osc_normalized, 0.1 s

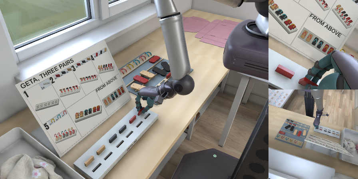R 400 220 50, 21 9 -97, 97 -12 20, 3, tips 16 36 124, 25 54 126, 7 55 126, -10 43 56, -22 42 51. Base. Camera 58 839 703, 41 -67 -61, -85 -52 0

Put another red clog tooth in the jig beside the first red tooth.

[0.007, -0.001, -0.003, -0.010, 0.042, 0.000, 1.00, 0.000, 0.000, 0.000, 0.000, 0.000, 0.000, 0.000, 0.000, 0.000, 0.000, 0.000, 0.000, 0.000, 0.000, 0.000, 0.000, 0.000, 0.000]
